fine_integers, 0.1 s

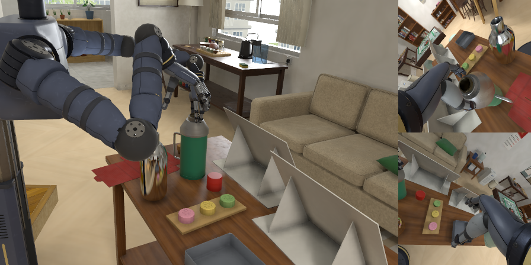R 468 -147 428, 0 0 -100, 100 0 0, 96, tips 15 -12 123, 21 106 124, 4 106 125, -13 107 122, -28 104 102. L 577 207 267, 0 1 -100, -5 100 1, 78, tips 15 0 124, 23 -93 125, 6 -93 125, -10 -41 66, -21 -39 59. Camera 297 -1121 749, 20 90 -38, 98 -20 5
46779,-14733,42796,22202,22211,-15,9600,1495,-1194,12309,2111,10564,12424,395,10617,12531,-1255,10667,12163,-2815,10435,10223,57698,20667,26701,-787,31372,110,7780,1477,-19,12405,2349,-9319,12533,603,-9278,12499,-1025,-4068,6621,-2120,-3928,5929

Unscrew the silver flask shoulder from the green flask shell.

46805,-14771,42817,22206,22219,-10,9600,1493,-1192,12310,2113,10562,12425,393,10616,12531,-1256,10666,12164,-2816,10434,10224,57737,20545,26760,6482,30694,81,7806,1481,-17,12403,2350,-9336,12531,605,-9295,12500,-1031,-4069,6580,-2157,-3928,5858
